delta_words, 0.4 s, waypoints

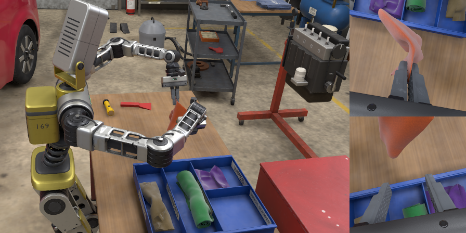R 119 896 1476, -8 79 60, 97 -7 23, 53. L 68 851 1652, 15 90 -40, -97 6 -23, 4. Base. Camera 1130, 4 49 87, 100 -7 0

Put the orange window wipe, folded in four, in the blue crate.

R left 17 up 6 away 17 tipaway 4 ccw 1 tipleft 3 open 3 L right 3 down 1 tipnear 2 tipright 2 close 2
